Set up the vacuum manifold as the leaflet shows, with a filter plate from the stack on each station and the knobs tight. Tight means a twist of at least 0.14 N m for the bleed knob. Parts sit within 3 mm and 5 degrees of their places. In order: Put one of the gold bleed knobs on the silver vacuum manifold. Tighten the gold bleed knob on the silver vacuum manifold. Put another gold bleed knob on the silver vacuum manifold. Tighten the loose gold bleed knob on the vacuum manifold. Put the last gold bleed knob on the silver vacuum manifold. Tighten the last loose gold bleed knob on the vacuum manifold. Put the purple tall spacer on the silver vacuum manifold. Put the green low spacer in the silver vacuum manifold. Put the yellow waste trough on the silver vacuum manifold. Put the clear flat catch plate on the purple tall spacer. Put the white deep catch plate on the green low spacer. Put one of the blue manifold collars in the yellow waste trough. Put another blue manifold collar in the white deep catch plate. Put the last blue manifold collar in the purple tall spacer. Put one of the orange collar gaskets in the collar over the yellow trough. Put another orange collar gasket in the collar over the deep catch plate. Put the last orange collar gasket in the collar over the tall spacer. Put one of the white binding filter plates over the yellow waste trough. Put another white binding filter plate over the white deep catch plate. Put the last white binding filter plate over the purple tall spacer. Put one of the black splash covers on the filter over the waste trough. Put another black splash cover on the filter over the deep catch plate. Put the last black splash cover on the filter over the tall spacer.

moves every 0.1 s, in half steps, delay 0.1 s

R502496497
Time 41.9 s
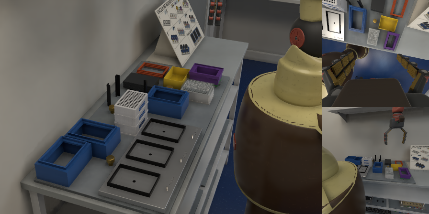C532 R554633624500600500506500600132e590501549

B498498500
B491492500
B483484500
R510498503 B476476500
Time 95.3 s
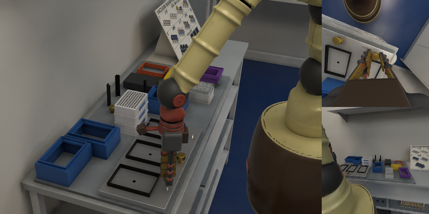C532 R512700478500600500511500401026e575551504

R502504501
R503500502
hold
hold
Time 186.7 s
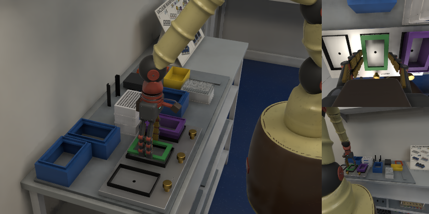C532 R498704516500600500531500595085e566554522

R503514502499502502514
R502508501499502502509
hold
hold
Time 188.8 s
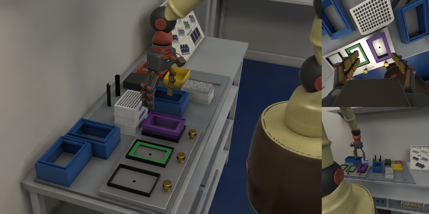C532 R504677552499600499567501575106e585541537

R522516611503536499500
R522518611503536499500
R523518609503536499500
R523520609503536499500
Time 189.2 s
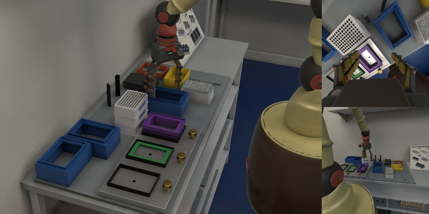C532 R508681575499600499583501555106e583544546

R523520609503536499500
R523520609503536499500
R522518611503534499500
R522518611503534499500
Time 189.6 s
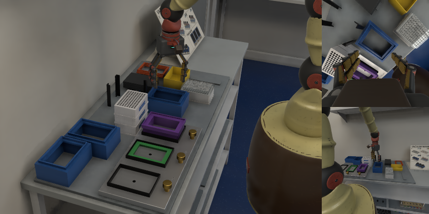C532 R512685597500600499595501533106e581547556

R522520611502536501500
R523520609502536501500
R521518608503536499500
R520516607503536499500
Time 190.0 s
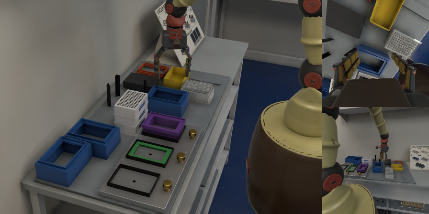C532 R517689620499600499600501508106e580553569

R517516604503536499500
R517516596503532499500
R518516587503528499500
R515522572503524499500
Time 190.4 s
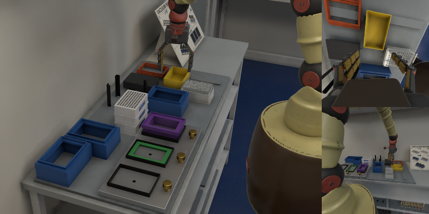C532 R520693641500600499599500485106e578560580

R514528558503520499500
R512534542502516501500
R508536530502512501500
R505528519
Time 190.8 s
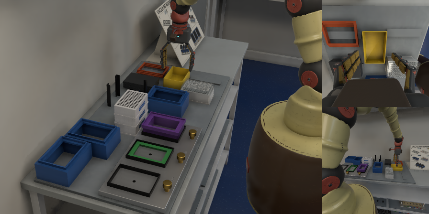C532 R523699652500600499596500471106e577566588

R502516508
R502504501
hold
R502496497
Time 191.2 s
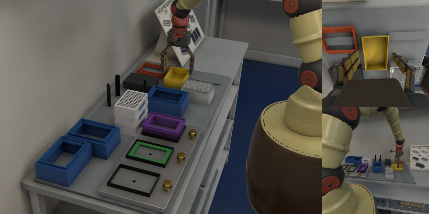C532 R523703654500600499595500470106e576568589

hold
hold
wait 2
R501496494
hold
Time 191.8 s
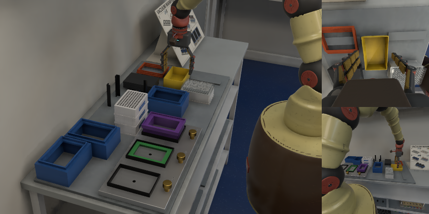C532 R523703654500600500595500470106e576568589

hold
hold
R503504499500502500500
R504514500
R505520499
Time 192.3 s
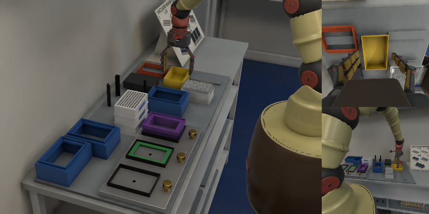C532 R523704654500600500595500469106e576569589

R504518498
R502512497
R502506497
hold
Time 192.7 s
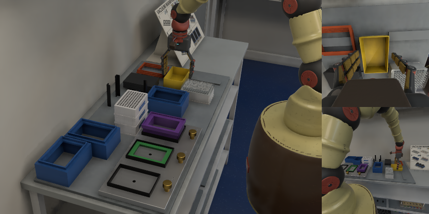C532 R523708654500600500595500469106e575571590

hold
R502496497502500501472
hold
hold
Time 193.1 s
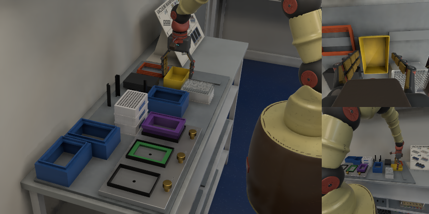C532 R523708654500600500595500469106e575570590

hold
hold
hold
hold
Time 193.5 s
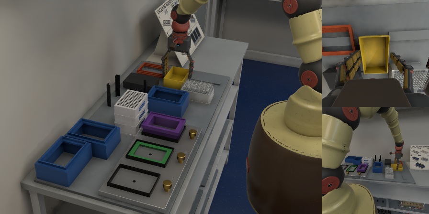C532 R523708654500600500595500469091e575570590

hold
hold
hold
hold
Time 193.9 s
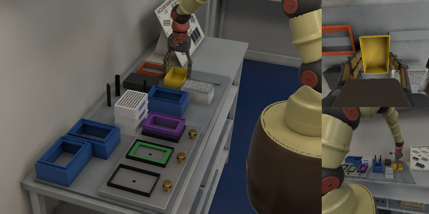C532 R523708654500600500595500469085e575570590

R501488498500500500504
R501476498
R501456498
R501442498
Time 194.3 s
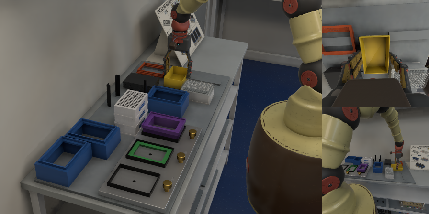C532 R523706654500600500595500469084e576568589

R501438498
R501446498
R501460498
R501472498
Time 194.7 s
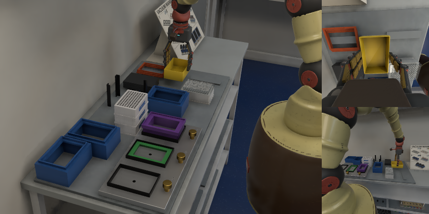C532 R523695654500600501595501469085e579563586

R504484498
hold
hold
hold
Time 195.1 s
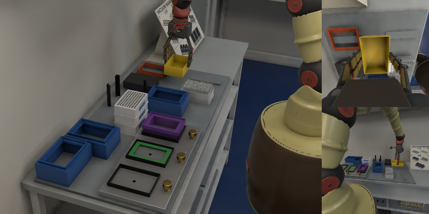C532 R523693654500600500595500469085e579563586

R501482491
R499466483500496500500
R495440469500492500500
R494426455500488500500
R490432436500484500500
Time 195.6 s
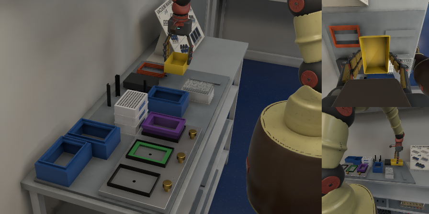C532 R522685650500600500596500473085e581557580

R485450419500480500500
R480474404498476499500
R477484395498472499500
R479494387498470499500
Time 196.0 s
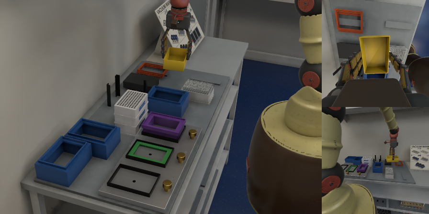C532 R519677633500600501599500487085e583550568

R478494384497470501500
R479494383497470501500
R478494384499470502500
R479494383499470502500
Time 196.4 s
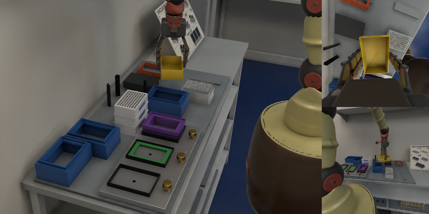C532 R513676610500600501600500509085e584545557

R479494383498468499500
R476492383498468499500
R476494383497470501500
R476492383497470501500
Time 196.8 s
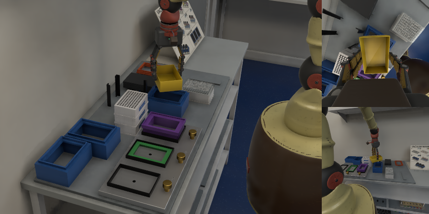C532 R509676586500600501595500530085e585543546

R476494383497470501500
R475494382497470501500
R475494382497468501500
R476496383497468501500
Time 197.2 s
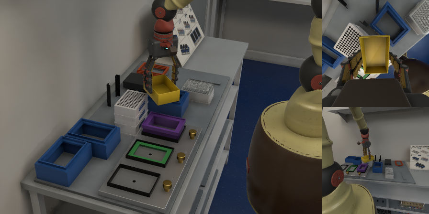C532 R503675563500600501587500550085e585541538

R478498384497470501500
R477498386498470499500
R477496386498470499500
R477496386497468501500
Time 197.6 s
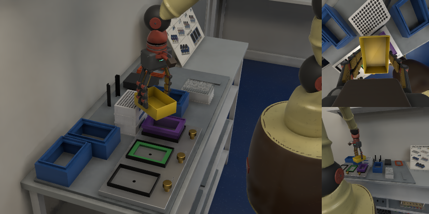C532 R498675539500600501574499567085e582542530

R476496388497468501500
R475494390499470502500
R473494389497470501500
R476500388497470501500
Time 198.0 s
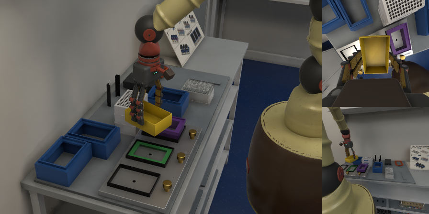C532 R493675516500600501558499582085e579543521

R477508391497470501500
R481524403497474501500
R485540416497476501500
R487560432497482501500
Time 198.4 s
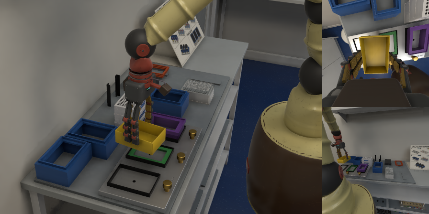C532 R489678494500600501541499591085e572548513

R491572445499486502500
R494572464499490502500
R497562477
R498544492497496501500
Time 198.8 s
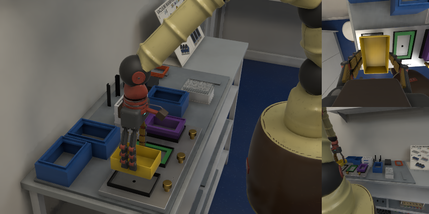C532 R487692484500600501532499595085e564555507

R501528498
R502510501499500502500
R503502502
hold
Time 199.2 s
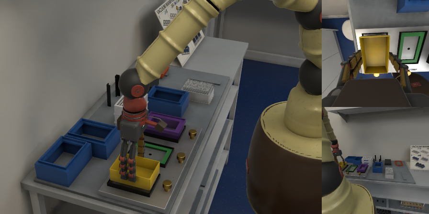C532 R486698483500600500531500595085e562557507

hold
hold
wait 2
R502496504
hold
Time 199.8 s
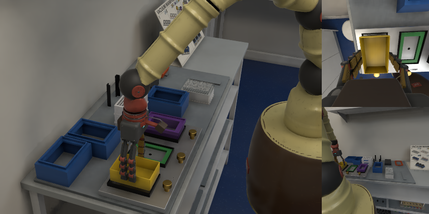C532 R486698483500600500531500595085e562557507

R501498505
R502498504
hold
hold
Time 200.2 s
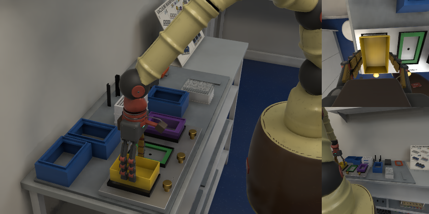C532 R486698484500600500531500595085e562557507

R500500500
R498504499499498502500
R498508499
R499508502
R501510503
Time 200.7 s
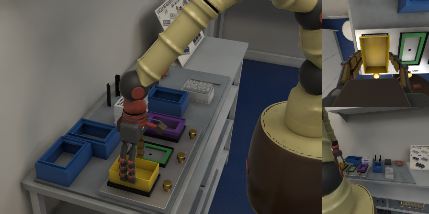C532 R486700483499600500530500595085e561558506

R502512501
R502510501
R502506501
hold
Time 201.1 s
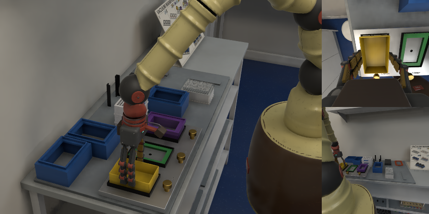C532 R486703483499600500530500595085e560560506

hold
hold
R502496501500500500514
R502496501500500500511
hold
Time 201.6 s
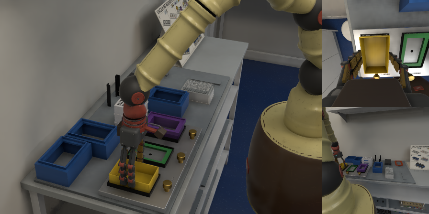C532 R486703483499600500531500595085e560560506

hold
hold
hold
hold
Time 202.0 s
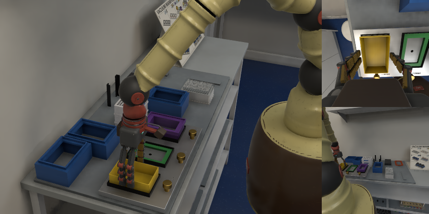C532 R486703483499600500530500595096e560560506

hold
R502484504
R503468507
R507444516
R511432528500500500506
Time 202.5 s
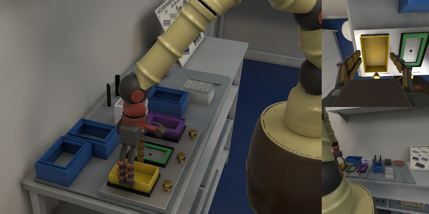C532 R486699484499600500530500595096e562557507

R518440544
R523458556
R531480572
R535490586
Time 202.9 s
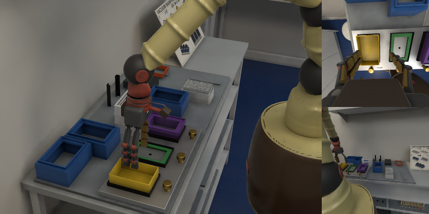C532 R489689493499600500530501595099e570550513

R544498598
R547498605
R551500610
R549502609
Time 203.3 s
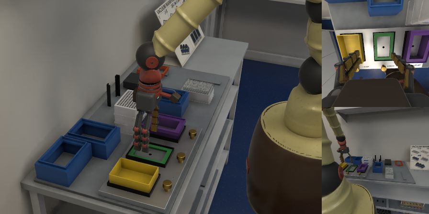C532 R498689512499600499530501595102e576546522

R549502609
R546500609
R545496611
R547498612
